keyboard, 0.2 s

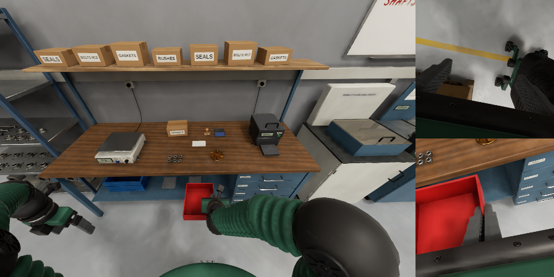R 27 661 338, -1 74 67, 100 1 1, 4. L -500 595 176, 0 100 0, 100 0 0, 110. Base. Head 0 40. Camera 893, 0 64 76, 100 0 0

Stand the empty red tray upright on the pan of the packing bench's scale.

R> x4 B 27 34 0.1
